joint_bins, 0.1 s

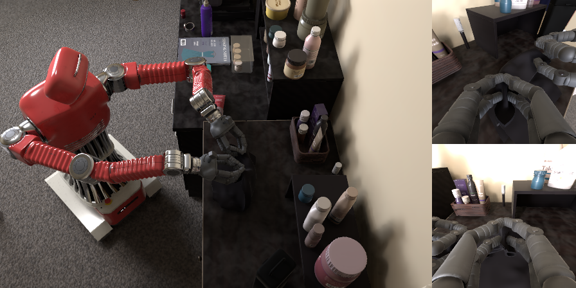R joints 118 -15 -67 31 -100 34 -96, 840 245 151, 63 71 -31, 75 -67 1, 0, tips 18 -4 147, 18 5 148, -18 10 145, -18 -10 146. L joints 111 55 -65 98 -124 70 -49, 775 324 118, 85 -2 -53, -3 -100 0, 0, tips 19 4 147, 18 -6 148, -18 -8 145, -18 10 146. Torso joints 134. Camera 1248 -284 1300, -39 40 -83, 72 70 0

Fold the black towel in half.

127 127 128 127 128 127 127 0 128 128 128 128 128 128 128 128 128 128 128 128 126 129 128 129 126 125 129 0 128 128 128 128 128 128 128 128 128 128 128 128 128
